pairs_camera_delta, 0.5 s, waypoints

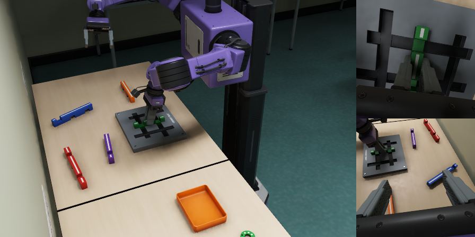R -342 -322 1681, 12 93 -34, -95 2 -30, 94. L -118 7 1585, -21 86 47, -38 -52 77, 19. Base. Camera 936, -3 -82 -57

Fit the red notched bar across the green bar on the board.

R: position x=+0 y=+0 z=+0 | L: position x=+0 y=-4 z=-2 rotation rx=+0.0 ry=+0.0 rz=+0.1 grip=+23 | base forward=+0 left=+0 turn_left=+0.0
